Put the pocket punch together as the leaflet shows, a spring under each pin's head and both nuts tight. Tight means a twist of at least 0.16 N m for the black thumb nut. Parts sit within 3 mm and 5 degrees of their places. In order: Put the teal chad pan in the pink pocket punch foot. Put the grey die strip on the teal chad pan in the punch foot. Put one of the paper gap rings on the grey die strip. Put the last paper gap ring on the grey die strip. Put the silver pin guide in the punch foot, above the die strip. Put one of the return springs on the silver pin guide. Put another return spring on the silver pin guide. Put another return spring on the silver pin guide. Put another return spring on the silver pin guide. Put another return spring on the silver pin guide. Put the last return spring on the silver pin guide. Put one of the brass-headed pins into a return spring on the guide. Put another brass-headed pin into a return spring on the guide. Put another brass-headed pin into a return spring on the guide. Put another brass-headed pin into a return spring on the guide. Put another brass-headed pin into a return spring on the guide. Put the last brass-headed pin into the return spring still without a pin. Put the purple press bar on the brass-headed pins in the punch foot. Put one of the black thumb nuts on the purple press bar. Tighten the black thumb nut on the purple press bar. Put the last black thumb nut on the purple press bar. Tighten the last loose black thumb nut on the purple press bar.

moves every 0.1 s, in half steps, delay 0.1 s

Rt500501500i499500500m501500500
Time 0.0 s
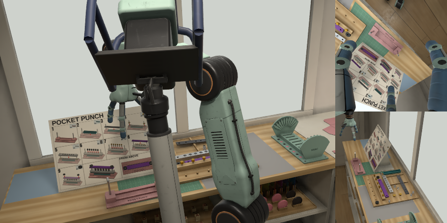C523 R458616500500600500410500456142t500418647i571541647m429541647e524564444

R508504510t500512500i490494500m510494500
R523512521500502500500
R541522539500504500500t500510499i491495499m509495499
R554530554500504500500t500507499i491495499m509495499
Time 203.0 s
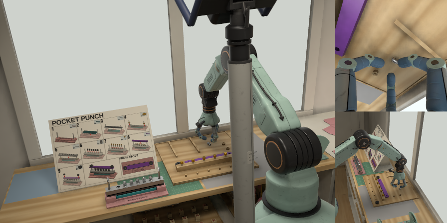C523 R538688595500600500465500594030t500477632i520511633m480511632e557574527

R500530504500492500500
R501532503
R500524500
R501516498
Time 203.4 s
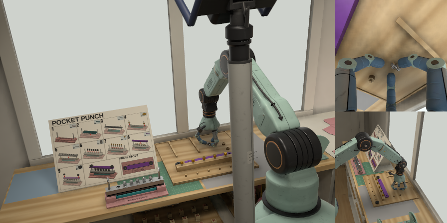C523 R538695596500600500461500592030t500477632i520511633m480511632e557578530

R500510500
R500504500
hold
hold
hold
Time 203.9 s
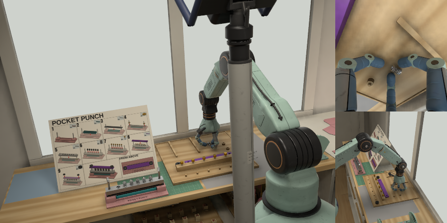C523 R538697595500600500461500592030t500477632i520511633m480511632e557579530

R500502500
hold
R500504500
R500504500
R500504500
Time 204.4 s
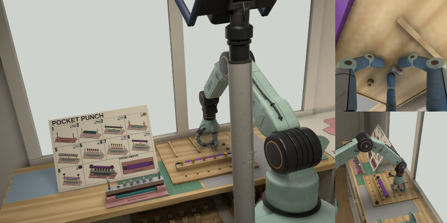C523 R538697595500600500461500592030t500477632i520511633m480511632e557580530

hold
R500500500
Ri500501500
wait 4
Rt500503500i497498500m503498500
Rt500505500i496497500m504498500
Rm504498500
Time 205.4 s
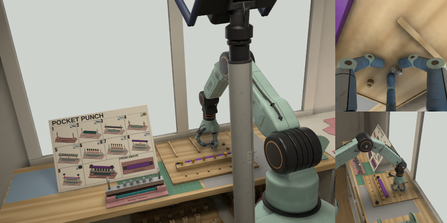C523 R538697595500600500461500592029t500478632i520512632m480511632e557580530

Rt500504500i496498500m504498500
R500502500t500503500i496498500m504498500
Rt500503500i496498500m504498500
R500504500t500504500i496498500m504498500
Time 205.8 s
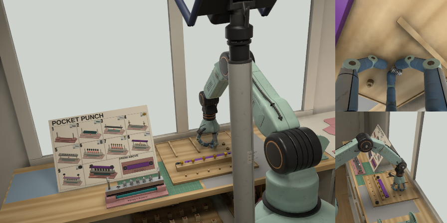C523 R538697596500600500461500592018t500483632i515509632m485508632e557580530

Rt500504500i500500501m500500501
R500502500t500504500i501501500m499501500
Rt500504500
Rt500504500
